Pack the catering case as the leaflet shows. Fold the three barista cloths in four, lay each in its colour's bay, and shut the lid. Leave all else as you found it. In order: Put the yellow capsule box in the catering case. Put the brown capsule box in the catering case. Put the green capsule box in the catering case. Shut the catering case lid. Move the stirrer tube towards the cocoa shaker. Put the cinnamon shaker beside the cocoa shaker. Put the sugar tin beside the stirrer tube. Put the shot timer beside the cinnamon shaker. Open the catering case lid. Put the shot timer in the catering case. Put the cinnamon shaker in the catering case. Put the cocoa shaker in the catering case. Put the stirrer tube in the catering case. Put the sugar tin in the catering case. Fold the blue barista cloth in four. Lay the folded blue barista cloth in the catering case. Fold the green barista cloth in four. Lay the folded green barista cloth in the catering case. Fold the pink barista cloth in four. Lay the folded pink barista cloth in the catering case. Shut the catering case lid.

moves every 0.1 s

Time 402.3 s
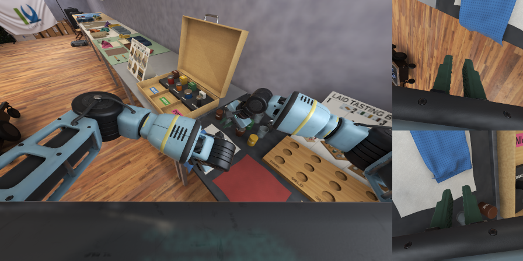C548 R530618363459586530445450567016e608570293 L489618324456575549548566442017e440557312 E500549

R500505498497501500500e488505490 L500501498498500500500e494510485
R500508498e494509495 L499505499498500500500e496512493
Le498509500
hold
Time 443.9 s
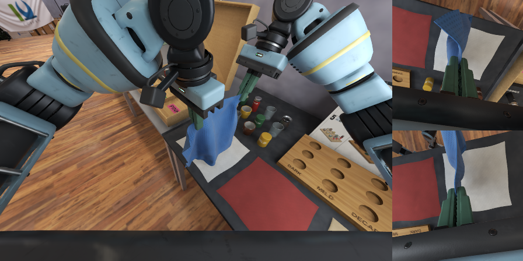C548 R530560333466590473437500578002e591549296 L498561307508600506438500578002e424539302 E500549

L495501497500500500509e492493498
L496499496e492492498
L496501496e493493498
L495501497e492493498
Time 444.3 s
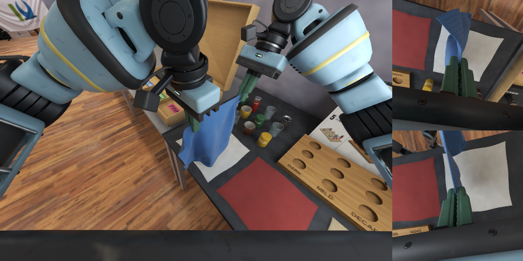C548 R530560333466590473437500578002e591549296 L496562305508600506438500578002e421536301 E500549

L495499496e492492498
L495500496e493493498
L495499496e493491497
L495500496e492492497
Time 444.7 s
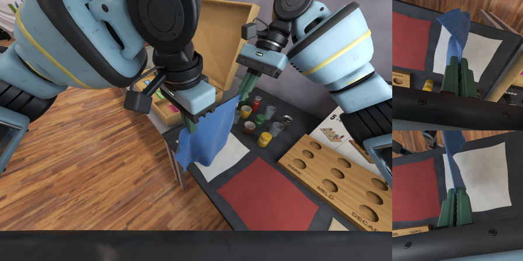C548 R530560333466590473437500578002e591549296 L494561303508599506438500578002e417532300 E500549

L495501496e493492497
L495501496e493492497
L495499496e493492497
L495501496e494494497
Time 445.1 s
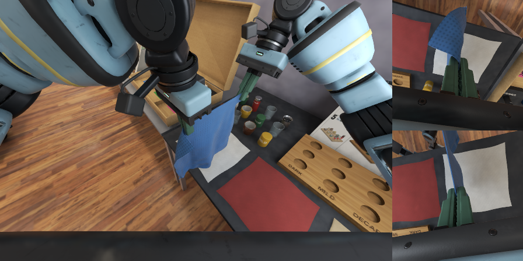C548 R530559332466590472437500578002e591548296 L493560302508599506438500578002e414527298 E500549

hold
hold
hold
hold
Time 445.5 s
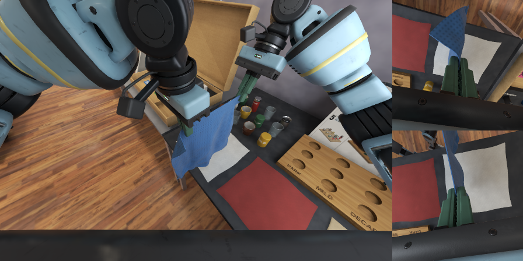C548 R530561333466590472437500578002e591549296 L492562302508599506438500578002e413528299 E500549

hold
hold
hold
hold
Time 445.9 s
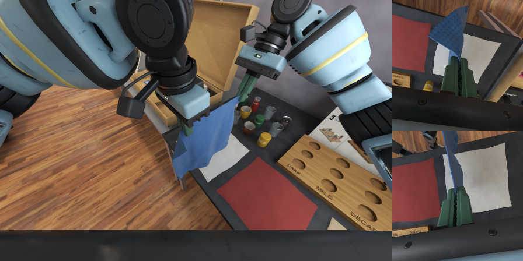C548 R530561333466590472437500578002e591549296 L492562302508599506438500578002e414528299 E500549

hold
hold
hold
hold
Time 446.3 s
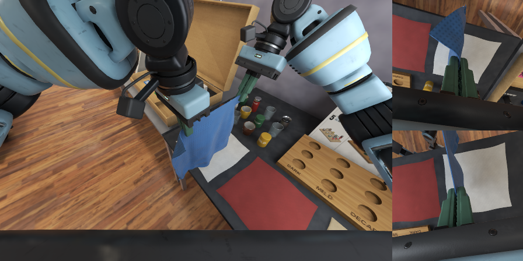C548 R530561333466590472437500578002e591549296 L492562302508599506438500578002e414528299 E500549

hold
hold
L499501499500500501509
hold
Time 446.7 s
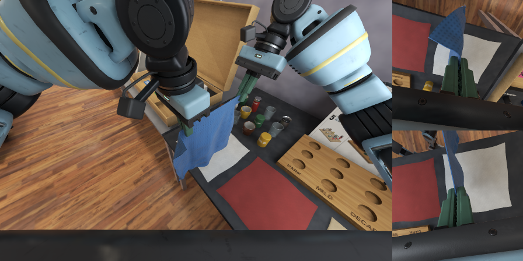C548 R530561333466590472437500578002e591549296 L492562302508599506437500578002e414528299 E500549

hold
hold
hold
hold
